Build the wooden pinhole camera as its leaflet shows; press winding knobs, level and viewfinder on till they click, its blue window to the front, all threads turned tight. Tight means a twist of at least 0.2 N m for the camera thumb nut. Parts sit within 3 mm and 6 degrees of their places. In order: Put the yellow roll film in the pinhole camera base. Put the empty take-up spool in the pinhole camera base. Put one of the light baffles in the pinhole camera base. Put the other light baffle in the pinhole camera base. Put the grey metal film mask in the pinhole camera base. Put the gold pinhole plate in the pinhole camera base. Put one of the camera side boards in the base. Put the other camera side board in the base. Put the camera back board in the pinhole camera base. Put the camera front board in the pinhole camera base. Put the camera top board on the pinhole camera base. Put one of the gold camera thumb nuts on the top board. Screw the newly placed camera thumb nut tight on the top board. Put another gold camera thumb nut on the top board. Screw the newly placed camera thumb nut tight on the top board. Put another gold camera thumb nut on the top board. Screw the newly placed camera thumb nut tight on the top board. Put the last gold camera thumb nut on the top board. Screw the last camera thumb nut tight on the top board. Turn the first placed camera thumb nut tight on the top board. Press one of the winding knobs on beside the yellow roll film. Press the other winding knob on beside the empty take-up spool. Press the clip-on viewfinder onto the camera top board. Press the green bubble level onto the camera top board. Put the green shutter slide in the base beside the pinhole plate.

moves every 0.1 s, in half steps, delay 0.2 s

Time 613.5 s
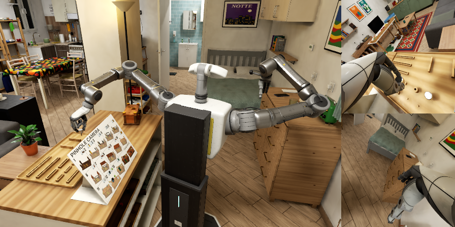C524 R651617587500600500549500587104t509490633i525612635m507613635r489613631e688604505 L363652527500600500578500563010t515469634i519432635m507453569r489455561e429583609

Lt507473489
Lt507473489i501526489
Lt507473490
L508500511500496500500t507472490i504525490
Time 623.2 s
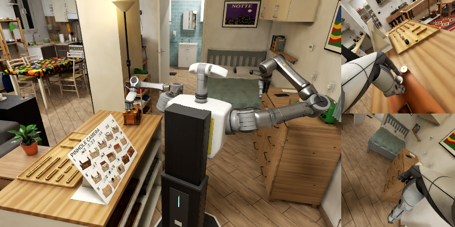C524 R651617587500600500549500587104t509490633i525612635m507613635r489613631e688604504 L416667632491600503517499598021t514475634i517423635m507454579r489456571e510628640

L470440443500512500500e486466505
L454468417499518498500
L447488403498522497500
L445496400496522498500e462490505
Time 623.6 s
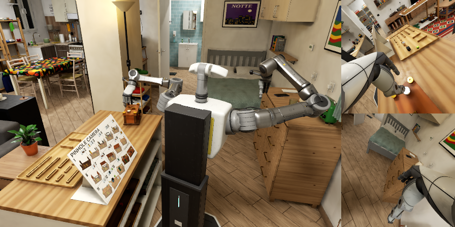C524 R651617587500600500549500587104t509490633i525612635m507613635r489613631e688604504 L413652626491600503522499598021t514475634i517423635m507453580r489456571e508618641

L445500397497522500500
L447500396497522500500
L447500396497522500500e445478502
L445500397497522500500e434466497
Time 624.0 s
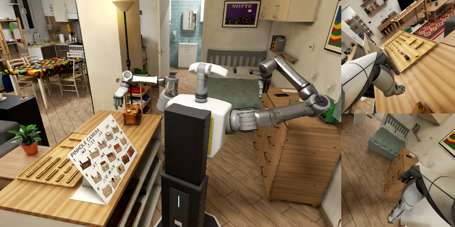C524 R651617587500600500549500587104t509490633i525612635m507613635r489613631e688604504 L402651607494600504536499593021t514475634i517423635m507453580r489456571e499614642

L445500397497524500500
L445500397497524500500
L445500397497522500500
L445500397497522500500e411446474
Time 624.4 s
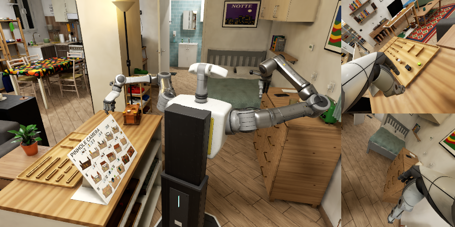C524 R651617587500600500549500587104t509490633i525612635m507613635r489613631e688604504 L391651586497600503551499586021t514475634i517423635m507453580r489456571e484607641

L446498398498522501500e409440464
L446498398498522501500e404440453
L446500398497522500500e403442445
L447504400497522500500
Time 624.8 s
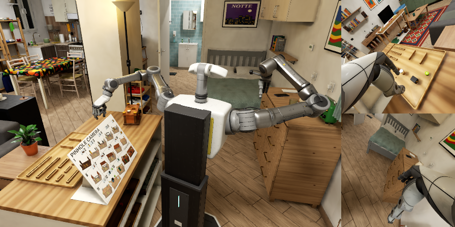C524 R651617587500600500549500587104t509490633i525612635m507613635r489613631e688604504 L380651566499600502564499577021t514475634i517423635m507453580r489456571e465595635

L453522411498520501500
L461542427498516501500
L475558454498510501500
L488568479
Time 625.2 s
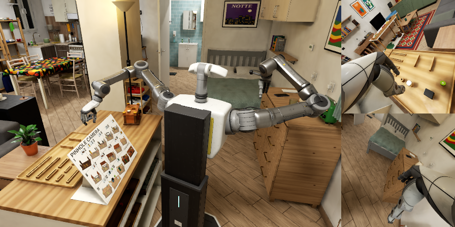C524 R651617587500600500549500587104t509490633i525612635m507613635r489613631e688604504 L369653547500600501575499566021t514475634i517423635m507453580r489456571e444585623

L497572492
L500572497
L500570497
L500562497
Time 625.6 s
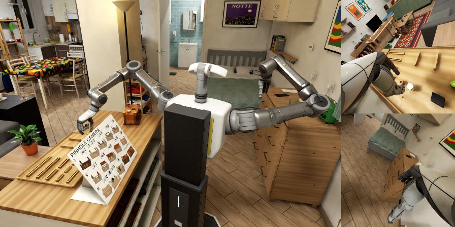C524 R651617587500600500549500587104t509490633i525612635m507613635r489613631e688604505 L366666541500600500578500563021t514475634i517423635m507453580r489456571e435584616

L500538497
hold
hold
hold
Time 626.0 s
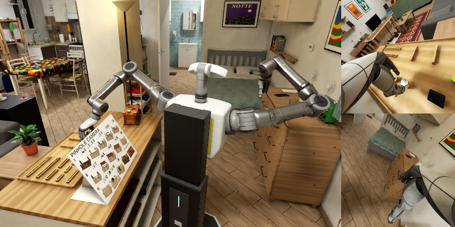C524 R650617587500600500549500587104t509490633i525612635m507613635r489613631e688604505 L366679541500600500578500563021t514475634i517423635m507453580r489456571e431586613

L503512498t500501500i500499500
L503528498
L503536498
L500532497
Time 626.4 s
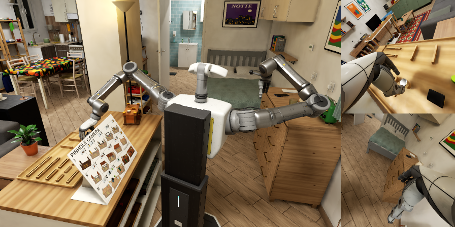C524 R651617587500600500549500587104t509490633i525612635m507613635r489613631e688604505 L366679541500600500578500563021t514475634i517423635m507453580r489456571e430586612

L502520499
hold
hold
hold
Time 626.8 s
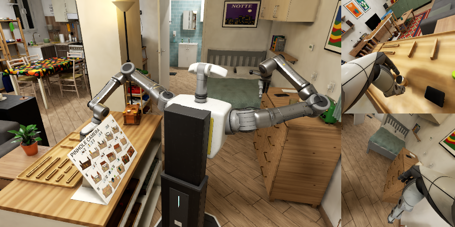C524 R650617587500600500549500587104t509490633i525612635m507613635r489613631e688604505 L366686541500600500578500563022t514476634i517423635m507453580r489456571e428586610

Lt501497500i500501500
Lt501494500i500504500
Lt501494500
Lt501495500i500504500
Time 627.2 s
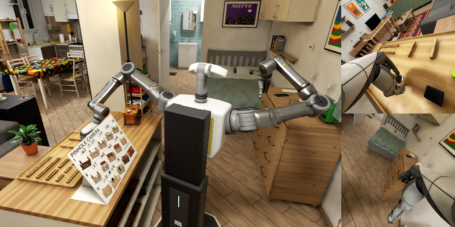C524 R651617587500600500549500587104t509490633i525612635m507613635r489613631e688604505 L367686541500600500578500563020t514475634i517423635m507453580r489456571e428586610

L500498497t501495500i500504500
Lt501496500i500504500
Lt500499500i500501500
Lt501489497i501511497m500500498r500500499
Lt502479493i503521493m500500496r500500497
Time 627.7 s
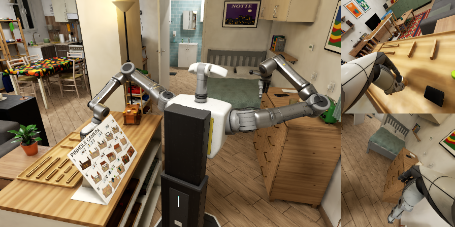C524 R651617587500600500549500587104t509490633i525612635m507613635r489613631e688604505 L366686541500600500578500563012t515469635i517427636m507453580r489456571e428586610

Lt503472489i504527490
L500494497t503473490m500500497r500500497
L500476497t503473490i504528490m500500497r500500497
L500450497t503474490m500500497r500500497
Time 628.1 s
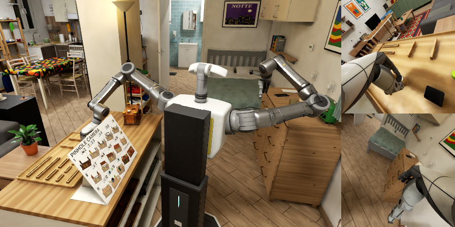C524 R650617587500600500549500587104t509490633i525612635m507613635r489613631e688604505 L366686541500600500578500563009t516466634i517429635m507453576r489456568e428586610

L500422497t502473490m500500497r500500497
L502404496t502473489m500500497r500499497
L502394496t503473489m500500497r500499497
L500394497t503473489m500500497r500499497
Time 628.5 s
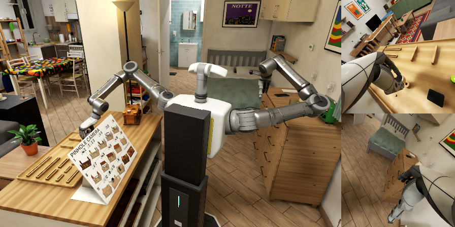C524 R650617587500600500549500587104t509490633i525612635m507613635r489613631e688604505 L366675541500600500578500563009t516466634i519429636m507453572r489456564e432585613

L499404496t503473490m500499497r500499498
L499422496t503473490
L499454496t503473490r500499499
Lt503473490
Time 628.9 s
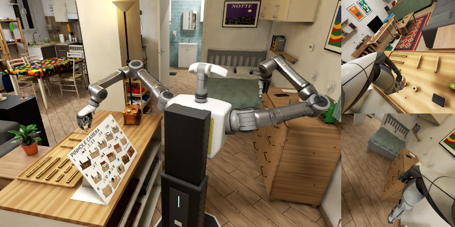C524 R651617587500600500549500587104t509490633i525612635m507613635r489613631e688604505 L367654541500600500578500563010t516466634i519429636m507452568r489455561e438584618

Lt503473490
Lt504473490
Lt504473490
Lt504473490
L508498511500502500500t504473490
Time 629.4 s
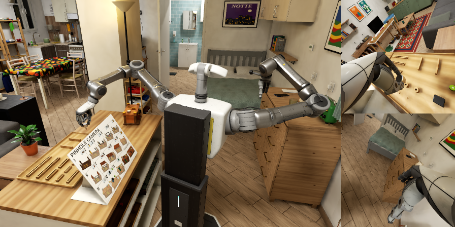C524 R650617587500600500549500587104t509490633i525612635m507613635r489613631e688604504 L366651541500600500578500563010t516466634i519429636m507452568r489454560e439583619

L517498539500504500500
L530498567500506500500
L537498589500508500500
L541498598500508500500
L541498601500508500500e600516549
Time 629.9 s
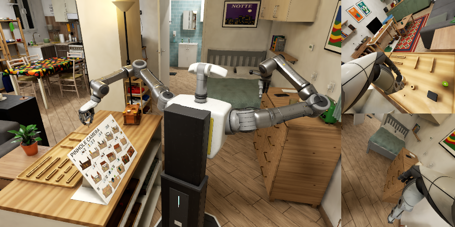C524 R650617587500600500549500587104t509490633i525612635m507613635r489613631e688604505 L369651549500600500579500561010t516466634i519429636m507452568r489454560e446584623

L543498600500508497500e601520544
L543498600500508497500e600526538
L543500600502508499500e599534533
L541500601500508500500e597538527
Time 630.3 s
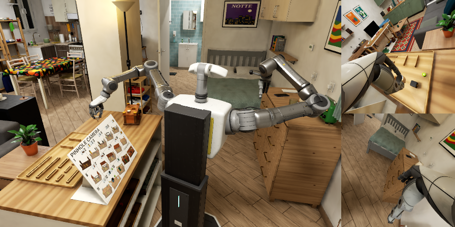C524 R651617587500600500549500587104t509490633i525612635m507613635r489613631e688604505 L378651570499600500583501556010t516466634i519429636m507452568r489454560e466587633

L541498601500508500500e594536520
L542498602502508499500e590532513
L542498602502508499500e585538509
L541498601500508497500e579536506
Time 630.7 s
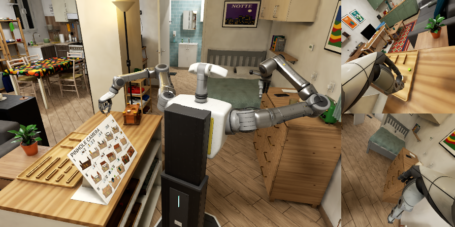C524 R651617587500600500549500587104t509490633i525612635m507613635r489613631e688604504 L387651591499600499586501552010t516466634i519429636m507452568r489454560e485594639

L541498601500508497500e574532502
L541498601502508499500e569530498
L541498601502508499500e561532496
L541500601502508499500e557528494
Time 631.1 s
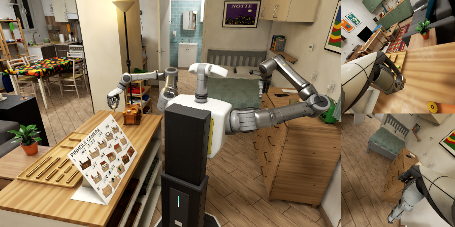C524 R651617587500600500549500587104t509490633i525612635m507613635r489613631e688604504 L396651612500600499588500547010t516466634i519429636m507452568r489454560e502601640

L539498602500508500500e549520493
L539498602500508500500
L542498602502508499500
L541500601502508499500
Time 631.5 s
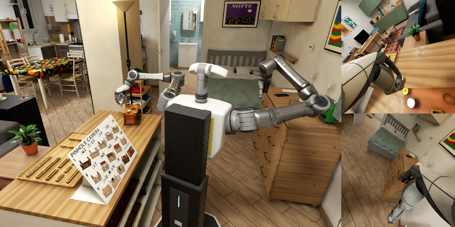C524 R651617587500600500549500587104t509490633i525612635m507613635r489613631e688604504 L404651633500600499591501542010t516466634i519429636m507452568r489454560e513607639

L541502601502508499500t507473490i502528489e521512495
L539506597502508499500t507473490
L531520576502508499500t507473490
L517542542t507473490i503527489
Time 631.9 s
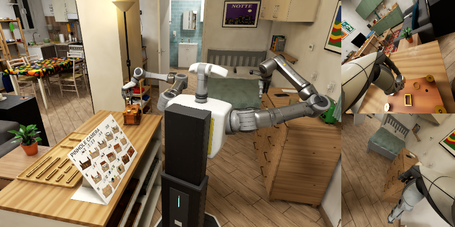C524 R651617587500600500549500587104t509490633i525612635m507613635r489613631e688604504 L413651654500600499593501537010t516466634i519429636m507452568r489454560e519611638

L505550514t507473490
L500538503t507473490i505527490
L499520498t507473490
Lt507473490
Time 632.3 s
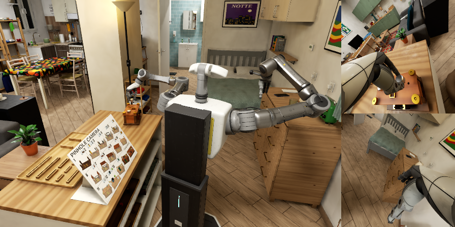C524 R651617587500600500549500587104t509490633i525612635m507613635r489613631e688604504 L418658665500600499594500534010t516466634i516429635m507452568r489454560e520617638

L499500496t507473490
Lt507473490
Lt507473490
L497500500t507473490
